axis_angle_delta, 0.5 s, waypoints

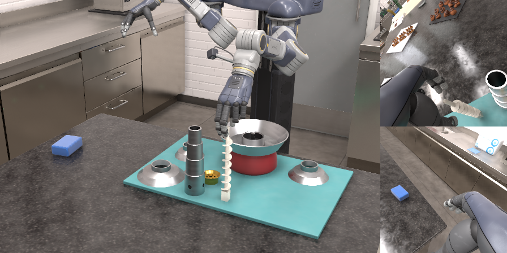R 473 -153 334, 24 34 -91, 82 -57 0, 96, tips 15 -12 123, 21 106 124, 4 106 125, -13 107 122, -28 104 102. L 663 558 237, 0 0 -100, -90 -44 0, 51, tips 15 -14 125, 23 -80 125, 7 -79 125, -10 -40 66, -21 -39 59. Base. Camera 1536 1495 776, -57 -72 -39, -78 62 0

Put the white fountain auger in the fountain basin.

right position: 0.0 0.0 0.0
left position: 0.2 0.1 -4.2; gripper: 2.0; thumb: 0.0 -1.7 0.0; index: 0.0 1.6 0.0; middle: 0.0 1.7 0.0; ring: 0.0 0.0 -0.1; little: 0.0 0.0 -0.1
base: 0.0 0.0 0.0
